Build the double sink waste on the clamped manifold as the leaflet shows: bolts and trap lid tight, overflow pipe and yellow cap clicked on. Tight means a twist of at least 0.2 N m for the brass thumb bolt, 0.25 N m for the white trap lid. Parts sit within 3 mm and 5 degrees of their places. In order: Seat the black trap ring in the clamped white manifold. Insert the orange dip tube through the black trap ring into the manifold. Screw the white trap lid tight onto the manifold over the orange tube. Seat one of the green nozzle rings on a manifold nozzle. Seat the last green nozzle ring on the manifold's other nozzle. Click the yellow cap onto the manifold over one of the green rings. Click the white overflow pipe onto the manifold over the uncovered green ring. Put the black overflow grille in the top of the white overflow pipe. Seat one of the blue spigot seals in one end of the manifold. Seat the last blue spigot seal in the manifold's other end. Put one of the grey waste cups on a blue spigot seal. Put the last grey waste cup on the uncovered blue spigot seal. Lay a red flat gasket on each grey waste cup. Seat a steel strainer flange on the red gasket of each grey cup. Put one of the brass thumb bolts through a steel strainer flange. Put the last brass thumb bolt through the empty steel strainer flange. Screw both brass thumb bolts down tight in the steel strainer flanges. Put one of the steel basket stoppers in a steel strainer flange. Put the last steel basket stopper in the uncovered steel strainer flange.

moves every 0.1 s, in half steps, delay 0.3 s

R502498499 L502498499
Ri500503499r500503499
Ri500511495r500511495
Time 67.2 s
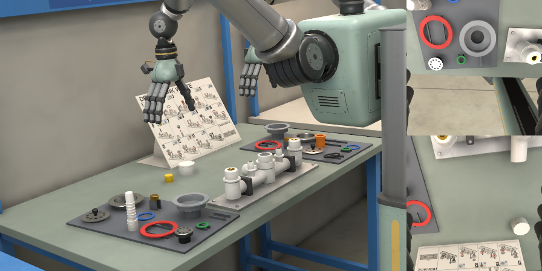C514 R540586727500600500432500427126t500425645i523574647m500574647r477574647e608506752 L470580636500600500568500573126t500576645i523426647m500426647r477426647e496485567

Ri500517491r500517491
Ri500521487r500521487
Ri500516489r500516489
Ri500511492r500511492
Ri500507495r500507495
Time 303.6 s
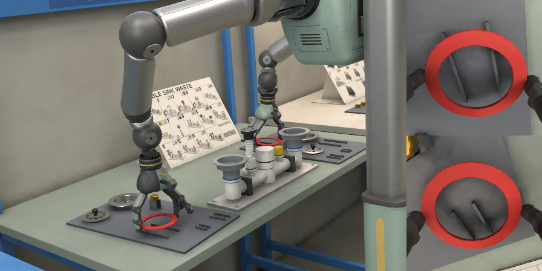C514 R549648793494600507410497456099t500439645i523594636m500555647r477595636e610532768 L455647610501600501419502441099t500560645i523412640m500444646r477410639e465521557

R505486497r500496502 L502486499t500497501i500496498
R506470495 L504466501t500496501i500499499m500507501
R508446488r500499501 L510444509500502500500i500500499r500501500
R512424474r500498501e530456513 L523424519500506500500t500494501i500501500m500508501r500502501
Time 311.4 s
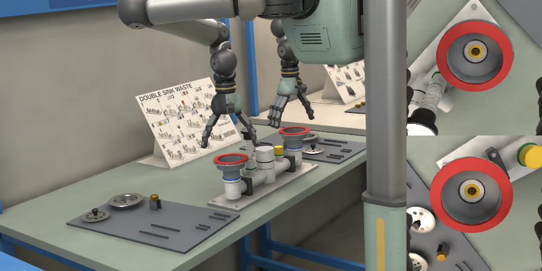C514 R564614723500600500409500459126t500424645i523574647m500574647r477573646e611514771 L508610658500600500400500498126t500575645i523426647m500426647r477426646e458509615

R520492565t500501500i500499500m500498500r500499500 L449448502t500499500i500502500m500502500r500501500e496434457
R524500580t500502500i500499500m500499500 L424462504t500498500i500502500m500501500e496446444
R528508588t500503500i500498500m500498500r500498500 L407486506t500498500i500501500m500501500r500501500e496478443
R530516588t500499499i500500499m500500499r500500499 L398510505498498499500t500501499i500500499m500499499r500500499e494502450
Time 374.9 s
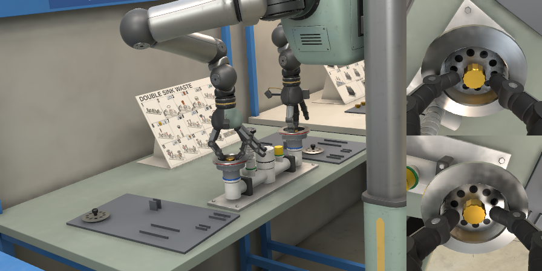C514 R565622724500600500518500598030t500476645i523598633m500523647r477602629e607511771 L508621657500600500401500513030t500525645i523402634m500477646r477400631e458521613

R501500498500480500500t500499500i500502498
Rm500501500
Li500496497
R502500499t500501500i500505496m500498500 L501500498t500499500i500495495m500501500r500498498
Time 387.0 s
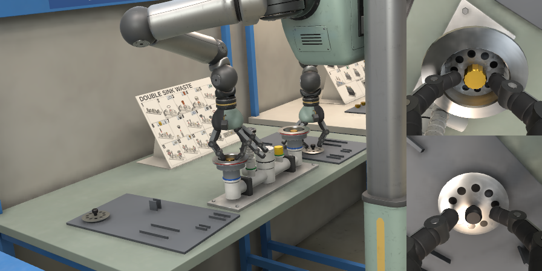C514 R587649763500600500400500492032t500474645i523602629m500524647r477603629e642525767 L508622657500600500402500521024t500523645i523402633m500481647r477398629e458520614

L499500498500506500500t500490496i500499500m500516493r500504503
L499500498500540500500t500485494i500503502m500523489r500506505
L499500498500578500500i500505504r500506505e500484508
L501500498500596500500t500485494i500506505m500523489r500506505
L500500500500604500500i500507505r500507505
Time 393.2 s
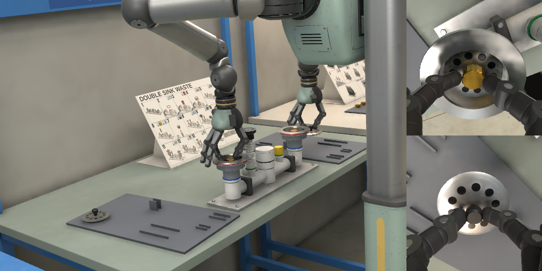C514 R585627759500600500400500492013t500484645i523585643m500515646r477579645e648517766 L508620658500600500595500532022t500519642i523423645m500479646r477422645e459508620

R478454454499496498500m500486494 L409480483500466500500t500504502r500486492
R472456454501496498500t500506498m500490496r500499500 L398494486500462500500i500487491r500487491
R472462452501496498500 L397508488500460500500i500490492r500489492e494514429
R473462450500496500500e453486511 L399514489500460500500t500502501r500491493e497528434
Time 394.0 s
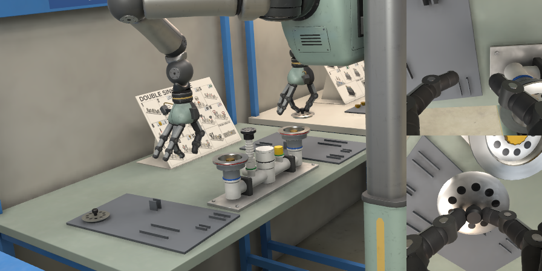C514 R574607740500600500401500486013t500483645i523585642m500514646r477577645e635510770 L472615653501600500570500571031t500525645i523399630m500476646r477399630e455505592

R471500443500496500500 L402528486502460501500
R473516450500496500500 L403528490502462501500
R483532466 L401532489499462502500
R492534483 L402528494499462502500
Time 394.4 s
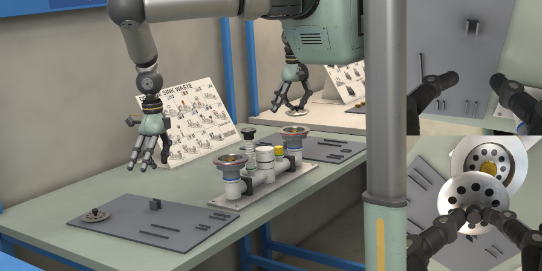C514 R568604728500600500402500482013t500483645i523585642m500514646r477578645e619505772 L450621650501600500546500589031t500525645i523397629m500476646r477398629e456507589

R502530494 L405528490499464502500
R506522500 L403530488501464502500
R506512502 L410532488501464502500
L415534485499466502500
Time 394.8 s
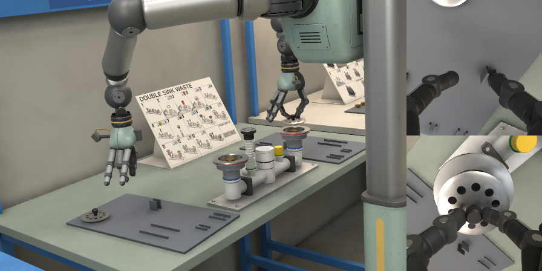C514 R565612723500600500402501481013t500483645i523585642m500514646r477578645e611511771 L428628648501600500519500598031t500525645i523397629m500476646r477397629e455513594

L431532486499474502500
L453528490501482502500
L476516495501490502500
hold
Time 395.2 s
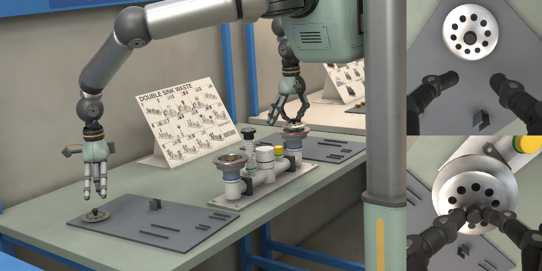C514 R565613724500600500402500481013t500483645i523585642m500514646r477578645e612512771 L409636645501600500495500600031t500525645i523397629m500476646r477397629e457522605

hold
hold
L502498499
hold
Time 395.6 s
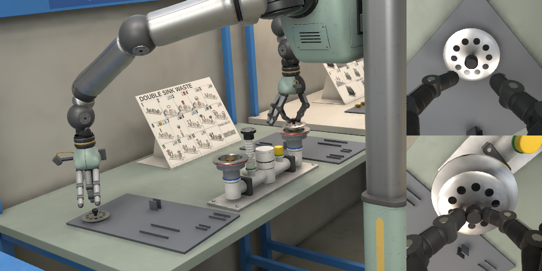C514 R565613724500600500402500481013t500483645i523586642m500514646r477578645e612512771 L406638645500600500490500600031t500525645i523397629m500476646r477397629e458524608

R507492506500498500500 L502498499
R517482522500494500500
R529470542500490500500
R540466562500486500500
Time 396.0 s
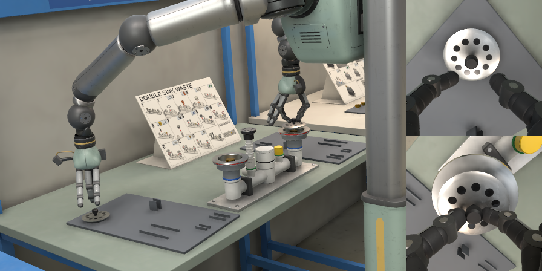C514 R566613724500600500402500481013t500483645i523586642m500514646r477578645e613511771 L406638645500600500490500600031t500525645i523397629m500476646r477397629e458524608

R548470579500482500500t500507497m500488495
R552480593500478500500
R548506591500478500500t500509497m500486494
R543538586500480500500t500510496m500484493e561506485
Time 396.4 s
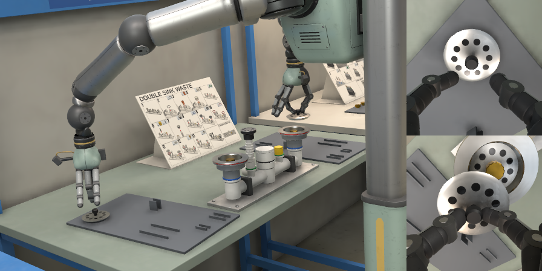C514 R573606737500600500405500470013t500483645i523586642m500514646r477578645e632507771 L406638645500600500490500600031t500525645i523397629m500476646r477397629e458524608

R535566571500484500500t500512496m500482492
R526582554502488501500t500513494m500479490
R521596535502492501500t500515494m500477489
R513604520502494501500
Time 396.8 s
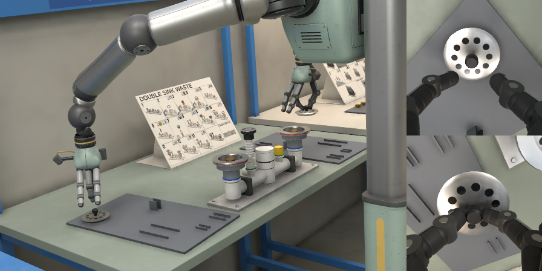C514 R583616757500600499410500456012t500484644i523586642m500514646r477578645e647509767 L406638645500600500490500600031t500525645i523397629m500476646r477397629e458525608

R507604511502496501500
R504598501e454540507
R501580496e457532506
R497554495
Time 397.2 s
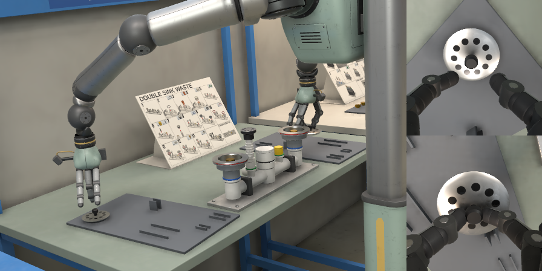C514 R585636762500600500412500453012t500484644i523586642m500514646r477578645e643516768 L406638645500600500490500600031t500525645i523397629m500476646r477397629e458524608

R499528496
R501510496
Rt500512495m500481491
Rt500513494m500479490
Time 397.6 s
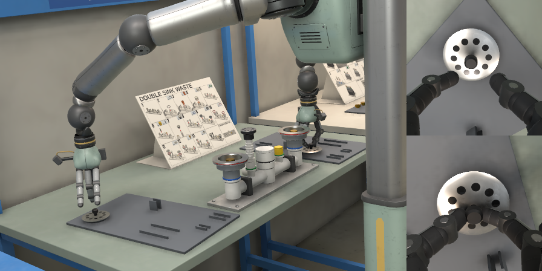C514 R585649762500600500412500452012t500484644i523586642m500514646r477578645e636522769 L406638645500600500490500600031t500525645i523397629m500476646r477397629e458524608

Rt500514494m500478489
Rt500507497i500501499m500488495
R503498497t500501500i500501500m500500501
R503496497t500499500m500501500
hold
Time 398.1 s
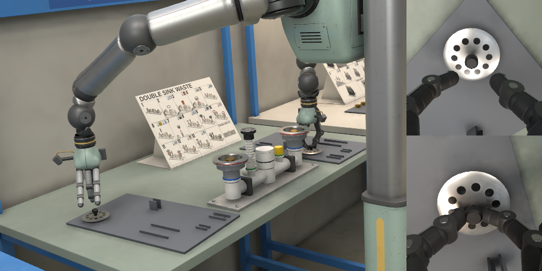C514 R585649762500600500412500452012t500484644i523586642m500513646r477578645e636522769 L406638645500600500490500600031t500525645i523397629m500476646r477397629e458525608

Rm500500499
R502496499t500499500m500501500r500502499
R502494499t500495500m500505500r500503499
R502492499t500492500i500509494m500508500r500513493
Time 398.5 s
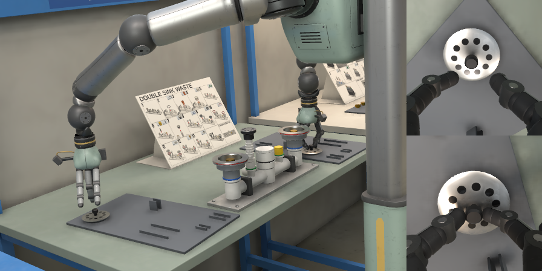C514 R585649762500600500412500452016t500482645i523586642m500516646r477578645e637522769 L406638645500600500490500600031t500525645i523397629m500476646r477397629e458524608

R501480498t500494500i500511492r500516491
R503460497m500504500r500516489
R489444501500498500500i500505496r500511492
R460438509500496500500r500508493
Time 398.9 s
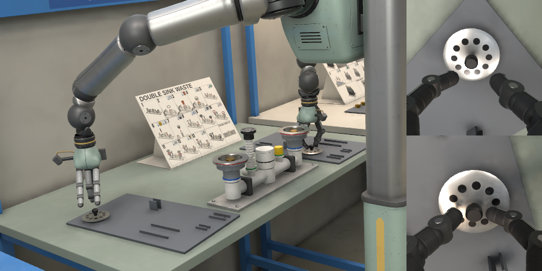C514 R586647762500600500412500452028t500476645i523593637m500522646r477589640e638521769 L406638645500600500490500600031t500525645i523397629m500476646r477397629e458524608

R431444515500496500500
R411454517500494500500i500504497r500503497e423482515
R407466512499492498500i500504497r500502498
R402466508501492498500i500504496
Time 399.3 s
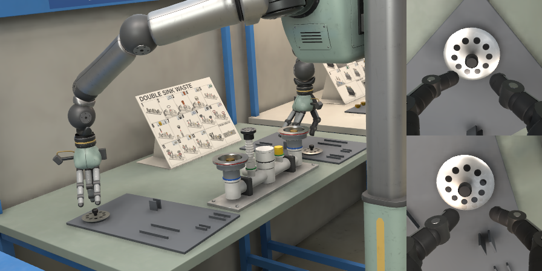C514 R577635764499600500413499451030t500475645i523597634m500523646r477600631e636517770 L406638645500600500490500600031t500525645i523397629m500476646r477397629e458524608

R402462500500490500500i500504496
R405456489500488500500
R417452469500484500500
R439448446500482500500
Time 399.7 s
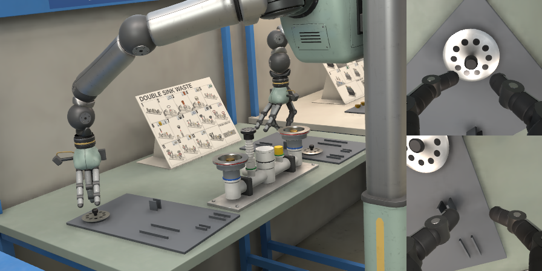C514 R556627766500600500417500445030t500475645i523599633m500523646r477602629e618514771 L406638645500600500490500600031t500525645i523397629m500476646r477397629e458524608

R472452425500482500500e464476496
R510462411502484501500e488482499
R539474409500486500500e506490502
R557482413499488502500e514494502
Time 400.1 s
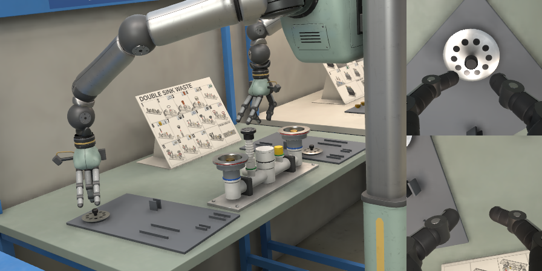C514 R542617755500600500424500435030t500475645i523599633m500523646r477602629e606509770 L406638645500600500490500600031t500525645i523397629m500476646r477397629e458524607

R567488416500490500500
R569492414498490499500
R566508426498492499500
R558526446
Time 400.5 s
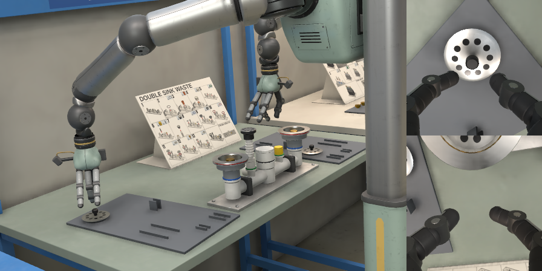C514 R553612736500600501431500428030t500475645i523599633m500523646r477602629e608508771 L406638645500600500490500600031t500525645i523397629m500476646r477397629e458524608

R541536468500498500500
R520538487
R507528498
R502512501
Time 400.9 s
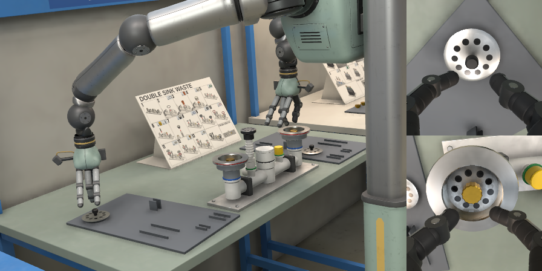C514 R565617723500600500434500425030t500475645i523599633m500523646r477602629e611513771 L406638645500600500490500600031t500525645i523397629m500476646r477397629e458524608

hold
hold
hold
R501502498e490498497
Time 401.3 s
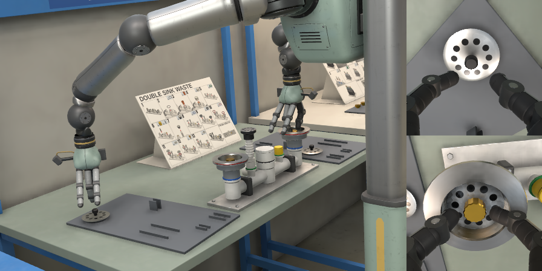C514 R565621723500600500434500425030t500475645i523599633m500523646r477602629e611516771 L406638645500600500490500600031t500525645i523397629m500476646r477397629e458524608

R499506498e488498499
hold
hold
Rm500501501
hold
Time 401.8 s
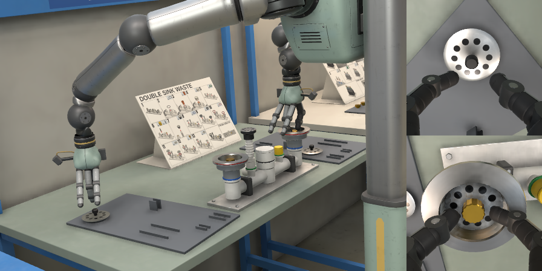C514 R565622723500600500434500425030t500475645i523599633m500522646r477602629e609515771 L406638645500600500490500600031t500525645i523397629m500476646r477397629e458525608

Rm500502501
Rm500502501
hold
R504500499
Rm500502501
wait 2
R502504499t500503500m500496500
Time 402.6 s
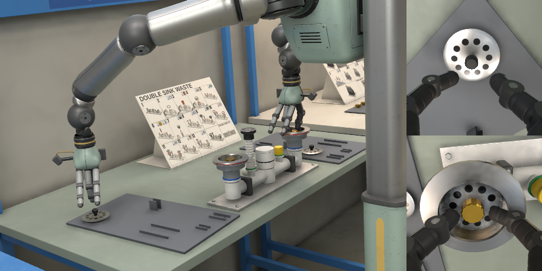C514 R565622723499600500434500425030t500475645i523599633m500523647r477602629e610515771 L406638645500600500490500600031t500525645i523397629m500476646r477397629e458524608

R502508499t500507500m500492500
Rt500510500m500494500
R502504499t500505500m500494500
Rt500504498i500504497m500491496r500500501
Rt500513494i500501499m500476489r500497503
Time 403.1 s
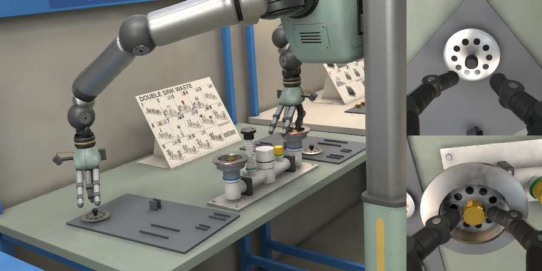C514 R565623723500600500434500425022t500478645i523599633m500518647r477602629e610516771 L406638645500600500490500600031t500525645i523397629m500476646r477397629e458524608

Rt500523489i500497502m500465480r500494505
R502502499501502498500t500525488i500494505m500463478r500494505
R502502501501520498500t500525488i500494505r500494505
R502500501500538500500i500494505m500463479r500494505
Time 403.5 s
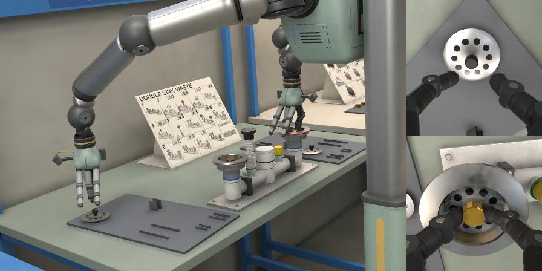C514 R565623723499600500434499425018t500480645i523599632m500516646r477600631e610516771 L406638645500600500490500600031t500525645i523397629m500476646r477397629e458525608

R502500499500546500500i500494504r500493505
R502500501501544498500i500495503r500493505
R501500502502528499500r500493504
Ri500495503r500494504
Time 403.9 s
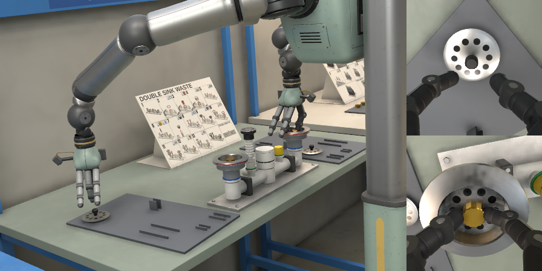C514 R565623723499600499421499438017t500481644i523593637m500516646r477594636e611517771 L406638645500600500490500600031t500525645i523397629m500476646r477397629e458525608

Ri500494503r500495503
R501500504500502500500i500494503r500495502
Ri500495502r500498501
Ri500495502r500498501 L504500499
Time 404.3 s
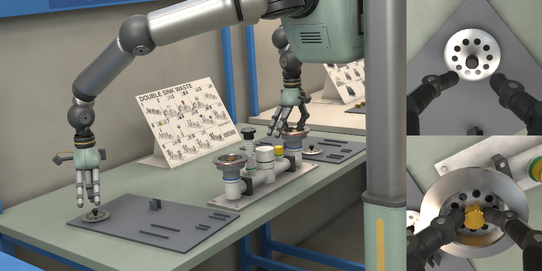C514 R566623722500600500413500451017t500481644i523587641m500516646r477586642e611518771 L406638645500600500490500600031t500525645i523397629m500476646r477397629e458525608

Ri500495502r500496502 L503512497
Rr500497501 L503526497
L502532499
Rr500498500 L502534499
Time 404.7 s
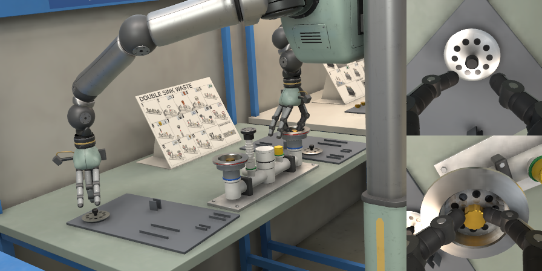C514 R566623722500600499413500451017t500481644i523579644m500516646r477582644e611518771 L406639644500600500490500600031t500525645i523397629m500476646r477397629e458526608

L502528499
L504522499
L504510499
hold
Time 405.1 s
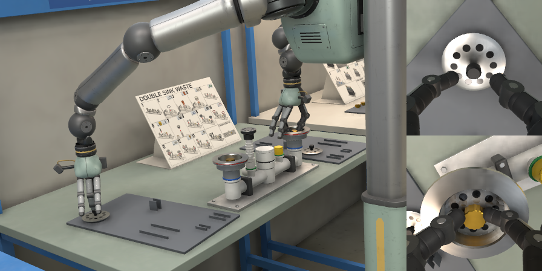C514 R566623722500600499413500451017t500481644i523578645m500516646r477578645e611518771 L406646644500600500490500600031t500525645i523397629m500476646r477397629e461532612

L502496501
hold
Lt500498500m500501500
L504500499t500495500m500504500
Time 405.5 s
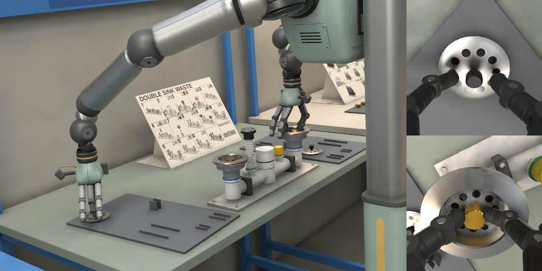C514 R566623722500600499413500452017t500481644i523578645m500516646r477578645e611518771 L406649644500600500490500600031t500525645i523397629m500476646r477397629e461533613

L505504497t500491500m500508500
L503504497t500490500m500510500
L502500499t500497499m500503499r500501501
Lt500492497i500502502m500510496r500504504
Lt500488495i500505505m500518492r500506505
Lt500486494i500507506m500521491r500506505
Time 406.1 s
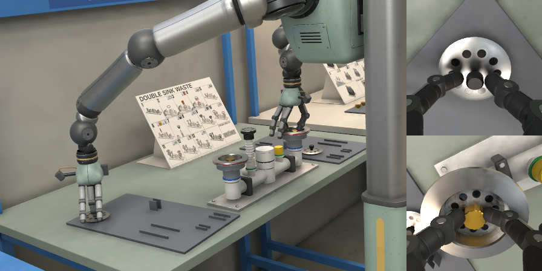C514 R566623722500600499412500452011t500484643i523578645m500513645r477578645e611518771 L406650644500600500490500600016t500518645i523397629m500484646r477397629e461534613

Lt500487495i500507506r500506505
R498502506 L502492499i500506505m500519492r500506505
L502486499i500507505r500507505
L502482499
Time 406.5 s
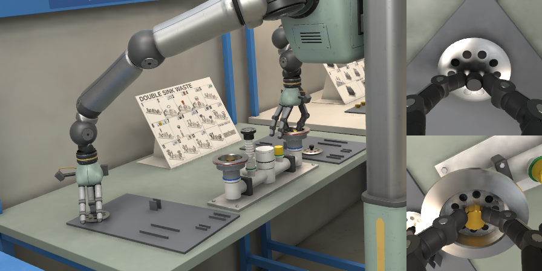C514 R566623722500600499412500452012t500484643i523578645m500514646r477578645e611518771 L406650644500600500490500600012t500516644i523403634m500486645r477403634e461534614

L502480499
L502476499498500499500r500504502
Rt500522490m500463478 L504472501
L503480503r500504503
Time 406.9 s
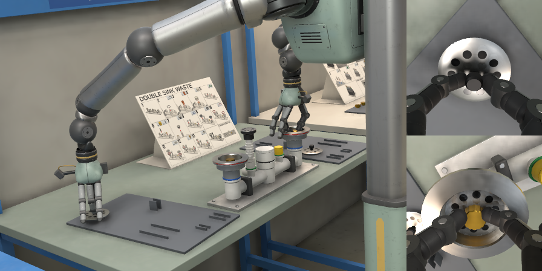C514 R566623722501600499412500452014t500483643i523578645m500515646r477578645e610518771 L406647644500600501490499600012t500516644i523413641m500486645r477411640e460531611

Lr500505503
Lr500503502
Lr500499499
Lr500499499
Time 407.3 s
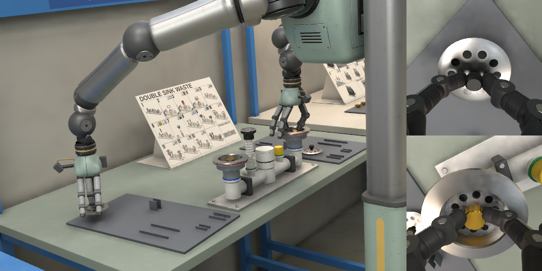C514 R566623722501600499412500452014t500483643i523578645m500515646r477578645e610518770 L406643644500600500490500600012t500516644i523413642m500486645r477414642e459529610

hold
Li500498499r500502501
L504498501r500503501
hold
Lr500503501
L504496501r500504501
